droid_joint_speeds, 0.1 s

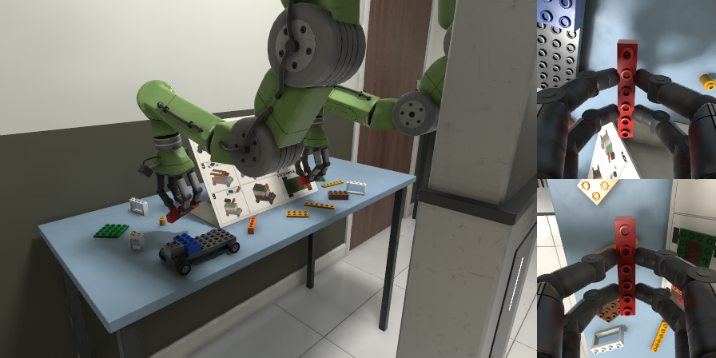R joints -1 -31 52 83 46 -129 47, 392 -196 99, 0 -1 -100, 100 0 0, 9, tips 18 -13 145, 18 13 146, -18 13 145, -18 -12 145. L joints 6 -3 23 86 137 136 -41, 465 203 91, -1 -13 -99, 97 24 -4, 9, tips 18 12 145, 18 -13 146, -18 -13 145, -18 13 145. Torso joints 770. Base. Camera -237 587 413, 69 -66 -31, -69 -72 0

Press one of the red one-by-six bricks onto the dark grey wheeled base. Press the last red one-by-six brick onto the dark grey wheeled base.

[-0.14, 0.26, 0.03, -0.32, 0.11, -0.02, 0.18, 1.00, 0.000, 0.000, 0.000, 0.000, 0.000, 0.000, 0.000, 0.000, 0.000, 0.000, 0.000, 0.000, -0.26, -0.50, 0.21, 0.38, -0.34, 0.11, -0.33, 1.00, 0.000, 0.000, 0.000, 0.000, 0.000, 0.000, 0.000, 0.000, 0.000, 0.000, 0.000, 0.000, 0.000, 0.000, 0.000, 0.00]
